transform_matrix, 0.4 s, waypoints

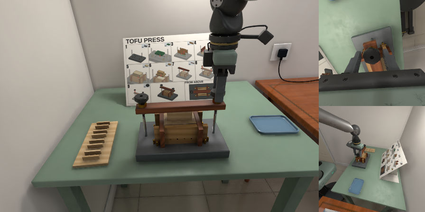R 423 227 931, 0 0 -100, -98 19 0, 50. Base. Camera -19 381 1156, 87 2 -50, -1 -100 -6
matrix: -0.188 -0.982 0.000 0.423 -0.982 0.188 0.001 0.227 -0.001 0.001 -1.000 0.931; gripper: 0.050
base: 0.000 0.000 0.000

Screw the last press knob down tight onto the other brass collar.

matrix: 0.121 -0.993 -0.001 0.423 -0.993 -0.121 0.001 0.227 -0.001 0.001 -1.000 0.930
